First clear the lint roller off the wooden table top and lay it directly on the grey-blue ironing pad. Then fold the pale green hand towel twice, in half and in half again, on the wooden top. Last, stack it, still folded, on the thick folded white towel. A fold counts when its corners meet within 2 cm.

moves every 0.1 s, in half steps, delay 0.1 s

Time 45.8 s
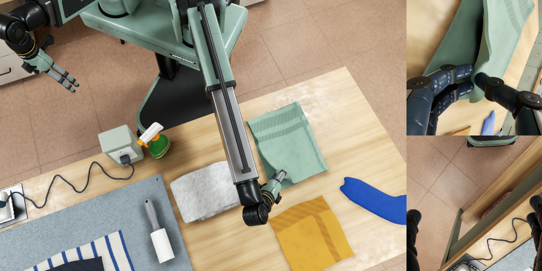C570 R374714381500600500591500459126t500425646i512574647m488574647e384663402 L563767309548564560540423550000t500509643i512491645m488493644e528723296

Lt500512503i500490502m500488502
Lt500513503i500489502m500487502
Lt500512503i500490502
Lt500505501i500496501m500495501
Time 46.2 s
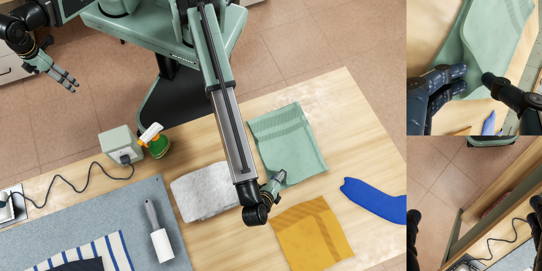C570 R374714381500600500591500459126t500425646i512574647m488574647e384663402 L563767309548564560540423550020t500519645i512482646m488482646e527723296

Lt500501500m500499500
L497492499t500504500i500495500m500496500
L493478492
L489462487t500507500i500492500m500492500
L485450484498498501500t500517500i500483500m500482500
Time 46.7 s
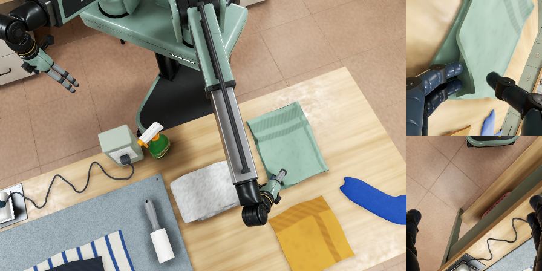C570 R374714381500600500591500459126t500425646i512574647m488574647e384663402 L562766308548564560540423550030t500524646i512477647m488477646e527722296

L487446490493494503500t500528500i500473500m500472500
L494448502486486508500t500537500i500465500m500466500
L504454516478478511500i500472500m500473500
L511456528474472515500t500517499i500481499m500481499
